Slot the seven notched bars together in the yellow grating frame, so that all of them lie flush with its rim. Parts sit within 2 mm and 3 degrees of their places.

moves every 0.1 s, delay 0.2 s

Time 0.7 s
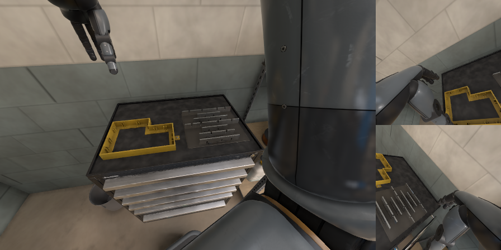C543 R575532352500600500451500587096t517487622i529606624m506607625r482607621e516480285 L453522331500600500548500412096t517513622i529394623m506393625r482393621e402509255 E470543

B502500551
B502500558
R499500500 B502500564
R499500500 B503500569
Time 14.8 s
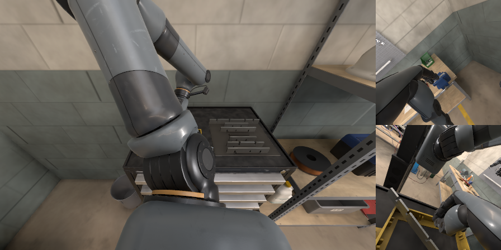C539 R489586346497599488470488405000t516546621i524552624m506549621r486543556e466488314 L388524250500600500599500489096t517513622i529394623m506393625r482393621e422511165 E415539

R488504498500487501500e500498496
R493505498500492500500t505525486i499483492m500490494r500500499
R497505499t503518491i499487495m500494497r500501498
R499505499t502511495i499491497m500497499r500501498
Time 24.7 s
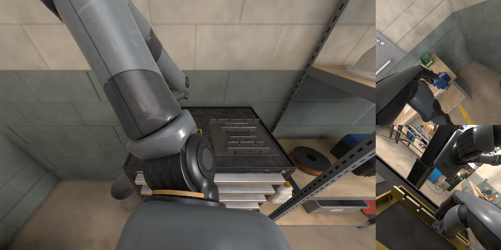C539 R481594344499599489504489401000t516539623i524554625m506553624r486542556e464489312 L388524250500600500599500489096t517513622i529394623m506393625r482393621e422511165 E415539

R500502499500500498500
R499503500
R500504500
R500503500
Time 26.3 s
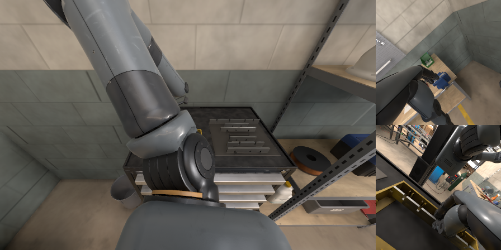C539 R481600344501599489504489401000t516539623i524554625m506553624r486542556e463491316 L388524250500600500599500489096t517513622i529394623m506393625r482393621e422511165 E415539

hold
hold
R501501500t504521492i499488495m500491496
Rt500502500i500499500m500499500
Rt500499500i500501500m500501500
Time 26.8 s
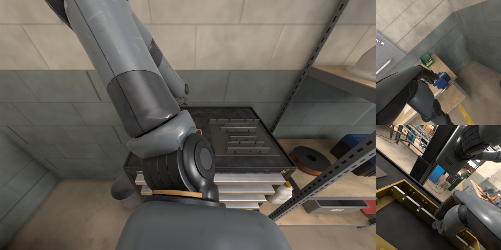C539 R481601344501599490504490401000t516539623i524554625m506553624r486542556e463492316 L388524250500600500599500489096t517513622i529394623m506393625r482393621e422511165 E415539

Rt500499500i500502500m500502500
R500501500t500499499i500502499m500502499
Rt500498499i500502499m500502499
Rt501496500i501506500m500504500r500499503
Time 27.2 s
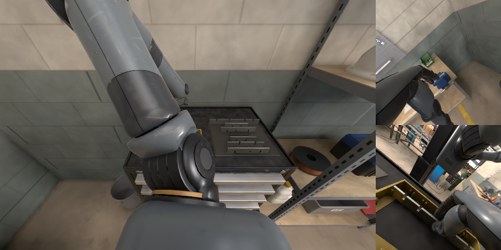C539 R481601344501599489504489401003t516536624i524556625m506555625r486542556e463492317 L388524250500600500599500489096t517513622i529394623m506393625r482393621e422511165 E415539

Ri500504500r500498506
R500495499t501499500r500498506
R500489500t500501500r500499506
R502482500500502500500m500501500r500500504
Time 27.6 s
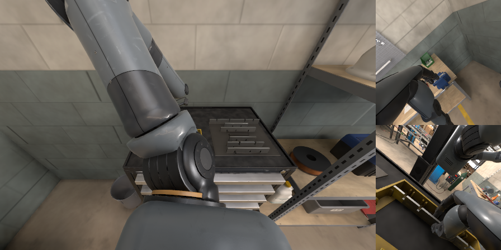C539 R481601344501599489504489401011t517532623i525561625m506559624r487540561e463492317 L388524250500600500599500489096t517513622i529394623m506393625r482393621e422511165 E415539

R505476500500505500500r500500503
R510476500500511500500
R515481500499516500500r500500501
R520489500499522500500e510498506
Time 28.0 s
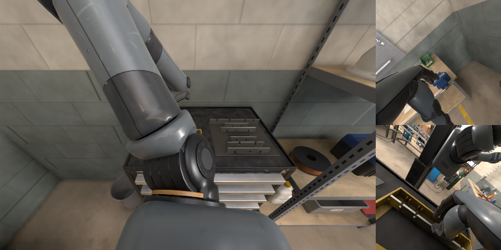C539 R482593344500599490498490401010t517533623i525561625m506560624r487540566e463489312 L388524250500600500599500489096t517513622i529394623m506393625r482393621e422511165 E415539

R525496501499527500500
R530500501499531500500
R533501501499535500500
R536500500499539500500
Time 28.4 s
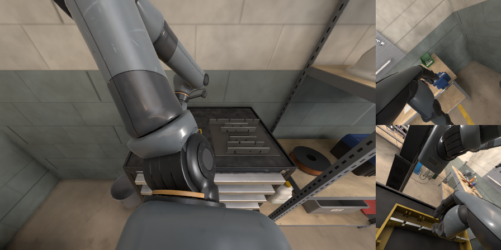C539 R492588344496599489464488408010t517534623i525561625m506560624r487540566e467488314 L388524250500600500599500489096t517513622i529394623m506393625r482393621e422511165 E415539

R538500500500542500500
R540500500500544500500
R542500500500545501500
R543500500500546501500
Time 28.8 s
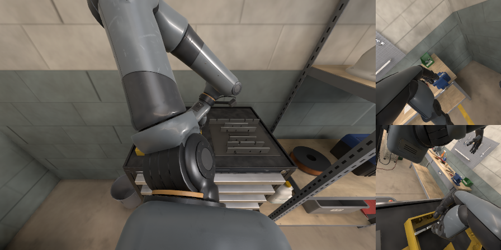C539 R507589344489599493418487445010t517534623i525561625m506560624r487540566e473492323 L388524250500600500599500489096t517513622i529394623m506393625r482393621e422511165 E415539

R543501500500546501500
R543501500500547500500
R542500499500547500500
R540500499501546500500
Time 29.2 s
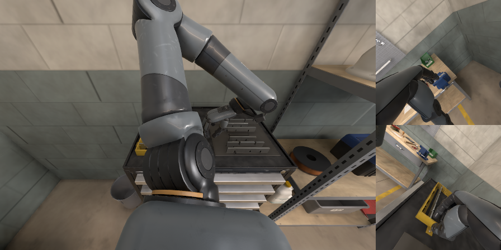C539 R526589344485599501402485511010t517534623i525561625m506560624r487540566e483498335 L388524250500600500599500489096t517513622i529394623m506393625r482393621e422511165 E415539

R538500500501544500500
R536500500501542500500
R534501500501539500500
R531503500501535500500
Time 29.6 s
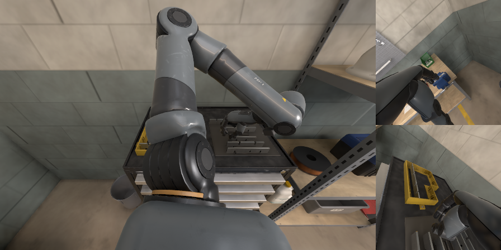C539 R543588344489599511431484570010t517534623i525561625m506560624r487540566e492506342 L388524250500600500599500489096t517513622i529394623m506393625r482393621e422511165 E415539

R527504500501532500500
R522506501501527499500
R518509501500522499500
R513511501500516500500
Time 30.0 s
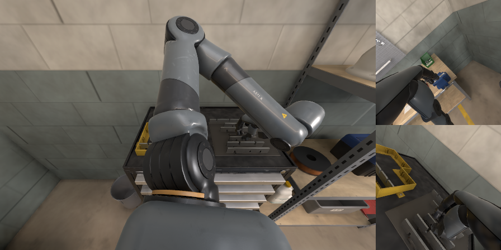C539 R557589344495598517474483595010t517534623i525561625m506560624r487540566e496509344 L388524250500600500599500489096t517513622i529394623m506393625r482393621e422511165 E415539

R508511501500511500500
R503509501500506500500
R500506500
R499504500
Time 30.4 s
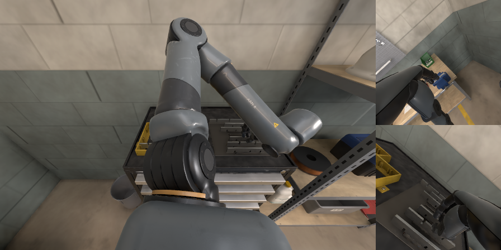C539 R562593344499598517495483598010t517534623i525561625m506560624r487540566e498510344 L388524250500600500599500489096t517513622i529394623m506393625r482393621e422511165 E415539

hold
hold
hold
R501502501
R501504501500499500500
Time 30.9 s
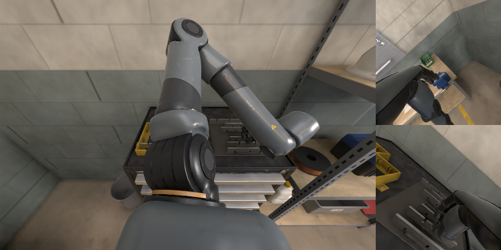C539 R562595344499598518496482598010t517534623i525561625m506560624r487540566e498510345 L388524250500600500599500489096t517513622i529394623m506393625r482393621e422511165 E415539

R501505500
R500506500
R500506500
R500505500
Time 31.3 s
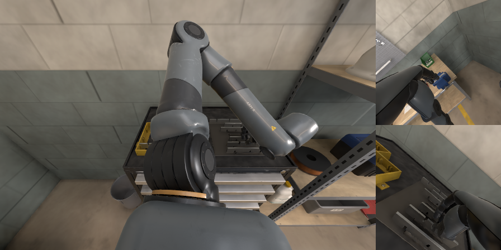C539 R563597345499598518495482598010t517534623i525561625m506560624r487540566e499511345 L388524250500600500599500489096t517513622i529394623m506393625r482393621e422511165 E415539

R500505500
R500506500e501506503
R500506500e500507504
hold
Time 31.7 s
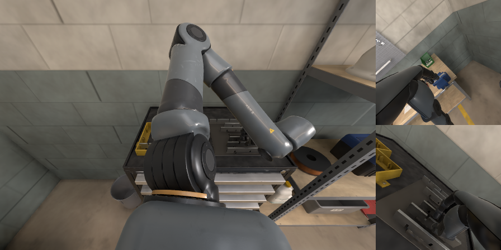C539 R563599345499598518495482598010t517534623i525561625m506560624r487540566e500512346 L388524250500600500599500489096t517513622i529394623m506393625r482393621e422511165 E415539

R500501500
hold
hold
R500501500t500501500i500498500m500498500
R500502500t500504500i500495500m500495500
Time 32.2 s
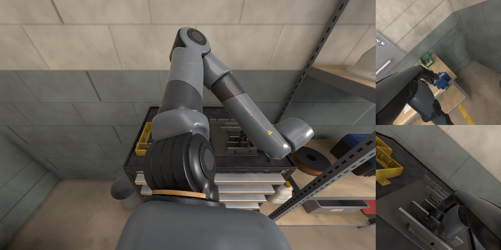C539 R563600345499598518495482598010t517534623i525561625m506560624r487540566e500515347 L388524250500600500599500489096t517513622i529394623m506393625r482393621e422511165 E415539

hold
Rt500504500i499495500m500495500
Rt500499500i499494500m500495500
Rt501506498i500496498m500497498
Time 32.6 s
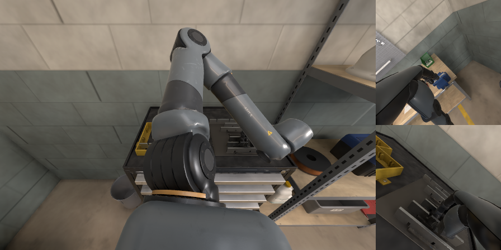C539 R563601345499598518495482598003t517536623i524557625m506556625r487540566e501515347 L388524250500600500599500489096t517513622i529394623m506393625r482393621e422511165 E415539

Rt503521492i499490495m500492495r500500498
Rt505534483i499486492m500487492r500500497
Rt505535481i499483492m500485491r500500497
R500498500t505534482i499482492m500484491r500500497
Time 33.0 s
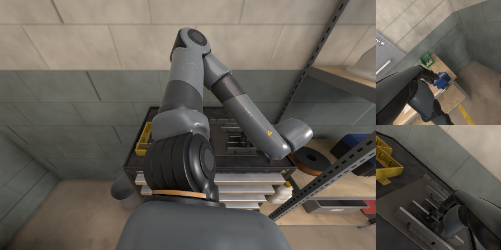C539 R562601345499598517495483598000t517538623i524554624m506554624r487540565e501515347 L388524250500600500599500489096t517513622i529394623m506393625r482393621e422511165 E415539

R500494500r500500497
R500490500i498481491r500500497
R499483500500499500500r500500497
R498477500500497500500
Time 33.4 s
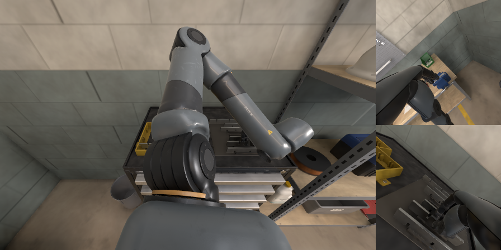C539 R562600345499598517495483598000t516539622i524555624m506554624r487540561e500514347 L388524250500600500599500489096t517513622i529394623m506393625r482393621e422511165 E415539

R494475501500494500500r500501498
R489476502500489500500
R483481505500483500500
R478487507500478500500r500501499
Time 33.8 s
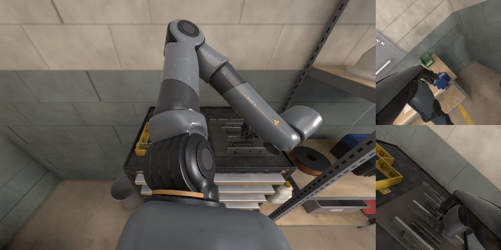C539 R560591345498598517489483598000t516539622i524555624m506554624r487541558e496511345 L388524250500600500599500489096t517513622i529394623m506393625r482393621e422511165 E415539

R472493508499473500500
R468497509499469500500
R464500511499465501500r500501499
R461500512500463501500
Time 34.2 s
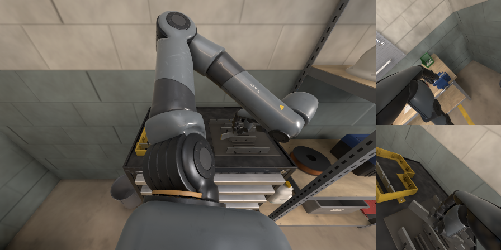C539 R550586348493599515455484588000t516539622i524555624m506554624r487542557e492507343 L388524250500600500599500489096t517513622i529394623m506393625r482393621e422511165 E415539

R458500513500460500500
R455499513499457500500
R453499514499455500500
R452499514500454500500
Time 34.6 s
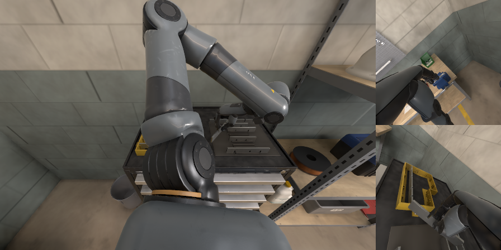C539 R533586353487599508415485551000t516539622i524555624m506554624r486543557e486503339 L388524250500600500599500489096t517513622i529394623m506393625r482393621e422511165 E415539

R451500515500453500500
R450499515500454500500
R451499514500455500500
R452499514500455500500
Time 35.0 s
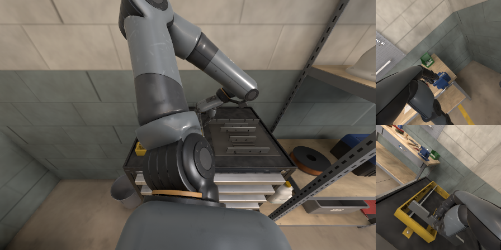C539 R512586359487599497402486485000t516539622i524555624m506554624r486543557e478497332 L388524250500600500599500489096t517513622i529394623m506393625r482393621e422511165 E415539

R453499513500457500500
R455499513500459500500
R459499511500462500500
R462499510500464501500
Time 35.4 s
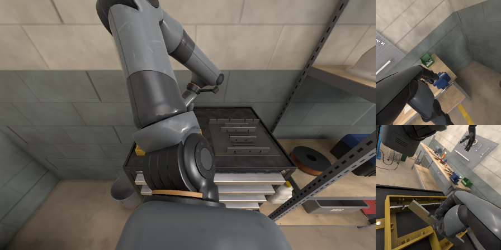C539 R492586365492599490432487428000t516539622i524555624m506554624r486543557e473495328 L388524250500600500599500489096t517513622i529394623m506393625r482393621e422511165 E415539

R466499509501468501500
R469499508501472500500
R474500507501477500500
R479502505500482500500
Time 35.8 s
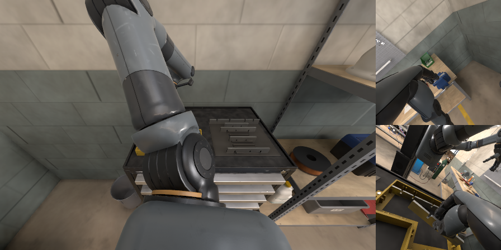C539 R476586369498599488477487404000t516539622i524555624m506554624r486543557e470496327 L388524250500600500599500489096t517513622i529394623m506393625r482393621e422511165 E415539

R486505503500487501500
R492507502500492501500
R497508501
R500507500501499500500
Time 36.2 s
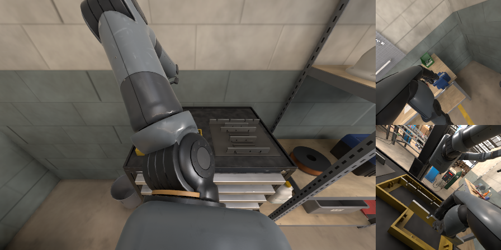C539 R468588372501599488501488401000t516539622i524555624m506554624r486543557e466499328 L388524250500600500599500489096t517513622i529394623m506393625r482393621e422511165 E415539

R500505500
R500503500500500500500
hold
hold
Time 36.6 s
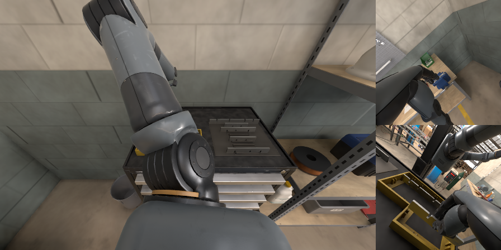C539 R467591372501599488503488401000t516539622i524555624m506554624r486543557e466500329 L388524250500600500599500489096t517513622i529394623m506393625r482393621e422511165 E415539

hold
R500500499500499501500
R499502498499498503500
R499504498499498503500
R500505499
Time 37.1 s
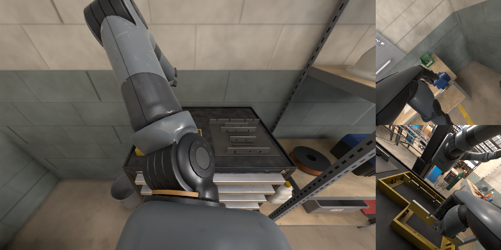C539 R467591372501599488504488401000t516539622i524555624m506554624r486543557e466500329 L388524250500600500599500489096t517513622i529394623m506393625r482393621e422511165 E415539

R501505500
R501503500
R502501500
R501501499500500499500e502500501
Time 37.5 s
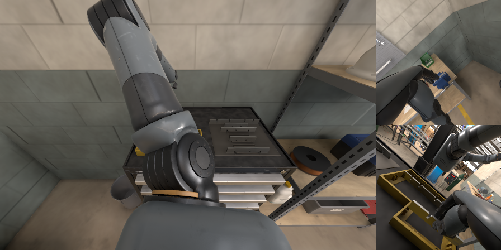C539 R467594371498599487506487401000t516539622i524555624m506554624r486543557e466501330 L388524250500600500599500489096t517513622i529394623m506393625r482393621e422511165 E415539

R500502499500500497500e501501501
R499503500e499502502
R500504500
R500504500
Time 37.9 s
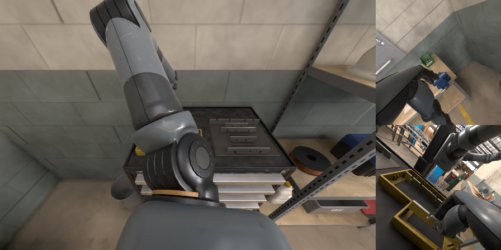C539 R468595371500599487506487401000t516539622i524555624m506554624r486543557e467501331 L388524250500600500599500489096t517513622i529394623m506393625r482393621e422511165 E415539

hold
R500500499
hold
hold
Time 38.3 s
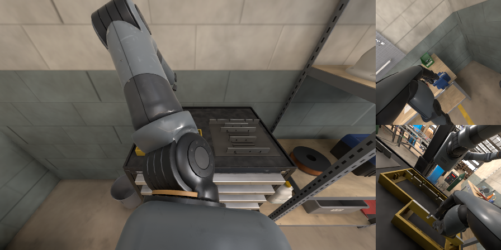C539 R467597372501599487505487401000t516539622i524555624m506554624r486543557e466502332 L388524250500600500599500489096t517513622i529394623m506393625r482393621e422511165 E415539

R500500500t506533483m500484490
R500502500
R500504500
R500505500
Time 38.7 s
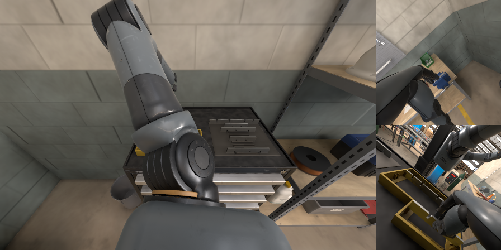C539 R467597371501599487505487401000t516539622i524555624m506554624r486543557e466503332 L388524250500600500599500489096t517513622i529394623m506393625r482393621e422511165 E415539

R500505500
R501504500
R501504499
R500505499500500501500
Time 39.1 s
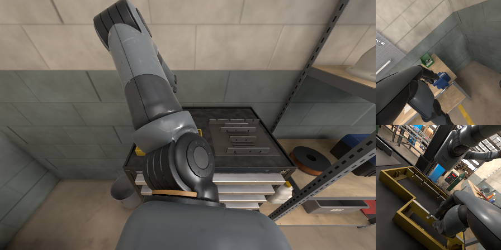C539 R467599372501599487505487401000t517539622i524555624m506554624r486543557e466504333 L388524250500600500599500489096t517513622i529394623m506393625r482393621e422511165 E415539

R500505500
hold
hold
hold
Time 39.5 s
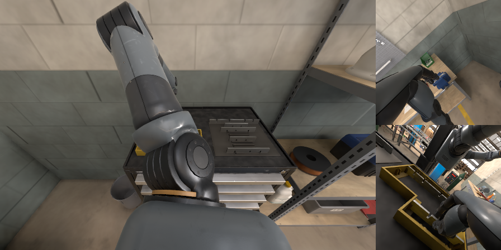C539 R467601372500599487506487401000t517539622i524555624m506554624r486543557e467505334 L388524250500600500599500489096t517513622i529394623m506393625r482393621e422511165 E415539

R500500500t505529486i499482492m500485492
Rt502514495i499492497m500493497
Rt500499500i500501500m500501500
hold
Rt500499500i500501500m500501500
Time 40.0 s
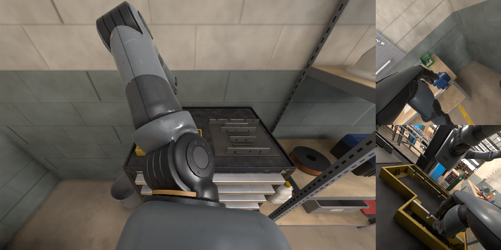C539 R467601372500599487505487401000t517538623i524555625m506554624r486543557e467505334 L388524250500600500599500489096t517513622i529394623m506393625r482393621e422511165 E415539

Rt500499500i500502500m500502500
Rt500497500i500503500m500503500
Rm500503499
Ri500502500m500502500r500499502
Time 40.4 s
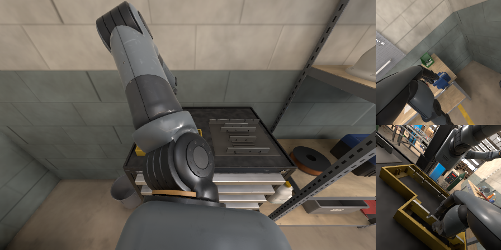C539 R467601372500599487506487401004t517536623i524558625m506557624r486543557e467505334 L388524250500600500599500489096t517513622i529394623m506393625r482393621e422511165 E415539

R500495500r500499505
R501488500m500501501r500498506
R505479500r500498506
R511473501t500499501r500499505
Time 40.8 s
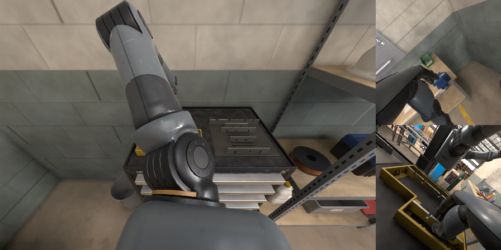C539 R467600372500599487505487401009t517534623i525560625m506559624r487542560e467504333 L388524250500600500599500489096t517513622i529394623m506393625r482393621e422511165 E415539

R522473503
R534479506499501500500
R546488508r500500501e515499506
R555496510e518503511
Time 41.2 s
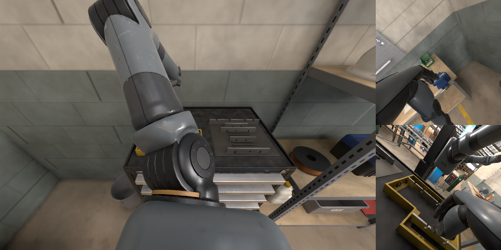C539 R474589373500599487505487401010t516533624i525560625m506560625r487540566e468500330 L388524250500600500599500489096t517513622i529394623m506393625r482393621e422511165 E415539

R562500511499500500500e519507515
R567500512e521511518
R571500512499500499500e523515520
R573500512e526518521
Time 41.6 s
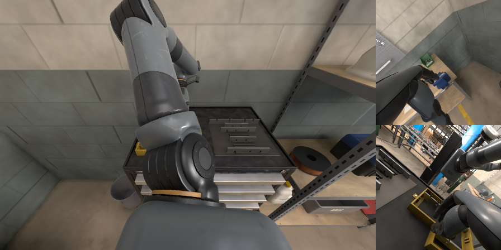C539 R499587377499599485504485401010t516533624i525560625m506560625r487540566e475501334 L388524250500600500599500489096t517513622i529394623m506393625r482393621e422511165 E415539

R574500513499500499500
R572501513
R568502512
R563503511
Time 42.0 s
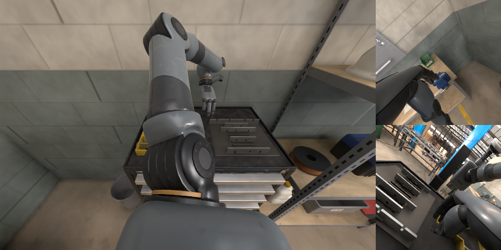C539 R530587382499599484504484401010t516533624i525560625m506560625r487540567e486508343 L388524250500600500599500489096t517513622i529394623m506393625r482393621e422511165 E415539

R554506509500499499500
R547509508
R535510507500500500500
R523510505
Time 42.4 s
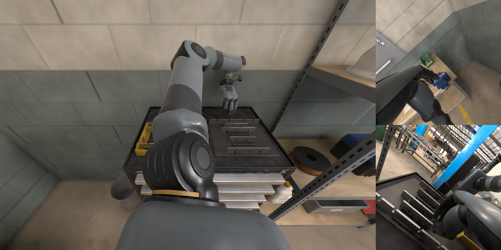C539 R555589386499598483504483402010t516533624i525560625m506560625r487540567e501522350 L388524250500600500599500489096t517513622i529394623m506393625r482393621e422511165 E415539

R512509503
R501502502500500500500 L501500503
hold
hold
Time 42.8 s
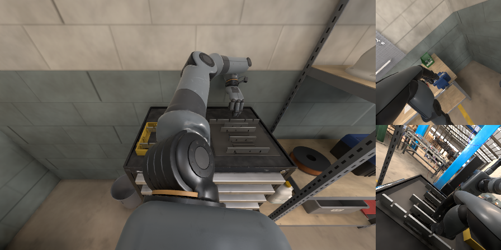C539 R561590387499598483504483402010t516533624i525560625m506560625r487540567e508528351 L388524250500600500599500489096t517513622i529394623m506393625r482393621e422511165 E415539

hold
hold
R500500500
R502502500501500500500
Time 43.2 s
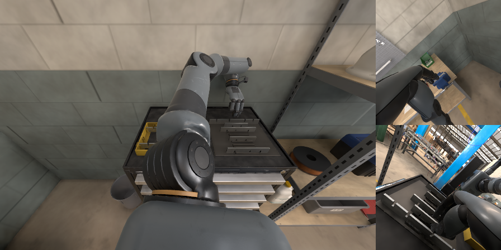C539 R561591387499598482504482402010t516533624i525560625m506560625r487540567e508529351 L388524250500600500599500489096t517513622i529394623m506393625r482393621e422511165 E415539

R503504500502500500500
R503505501502500499500
R503505501502500499500
R503505500502500500500
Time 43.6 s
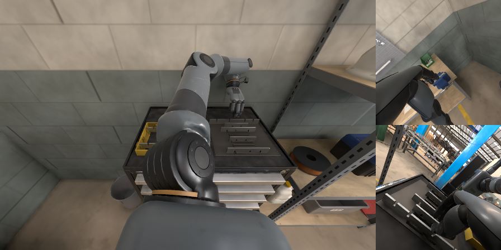C539 R562592387499599484504484401010t516533624i525560625m506560625r487540567e508529351 L388524250500600500599500489096t517513622i529394623m506393625r482393621e422511165 E415539

R503504500503500500500
R503504501503499500500
R503504501502499500500
R503505501502500500500
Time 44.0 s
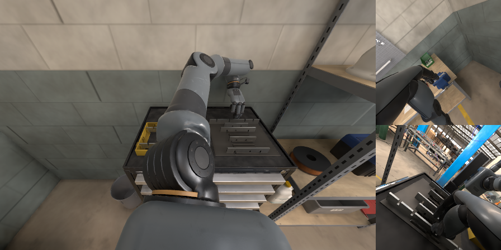C539 R564594388500599488504488401010t516533624i525560625m506560625r487540567e508529351 L388524250500600500599500489096t517513622i529394623m506393625r482393621e422511165 E415539

R503505500502500499500
R502505500
R500505500
R499506500
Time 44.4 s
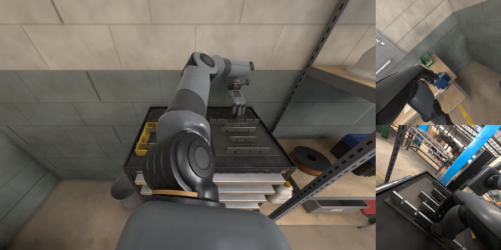C539 R565596388501600490505490401010t516533624i525560625m506560625r487540567e508529351 L388524250500600500599500489096t517513622i529394623m506393625r482393621e422511165 E415539

R500506500
R500506500
R500505500
R500504499
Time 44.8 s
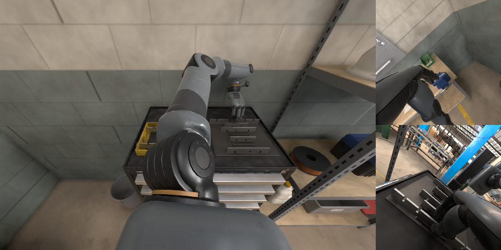C539 R565599388501600490505490401010t516533624i525560625m506560625r487540567e509529351 L388524250500600500599500489096t517513622i529394623m506393625r482393621e422511165 E415539

hold
R500501500
hold
hold
Rt500505500i500495500m500496500
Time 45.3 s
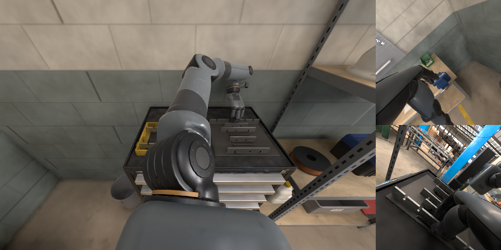C539 R565600388501600490505490401010t516533624i525560625m506560625r487540567e509530351 L388524250500600500599500489096t517513622i529394623m506393625r482393621e422511165 E415539

R500501500t500506500i499494500m500494500
Rt500506500i499494500m500494500
Rt500503499i500498499
Rt502515494i499492496m500494496r500500499
Rt504528486i499486493m500488492r500500497
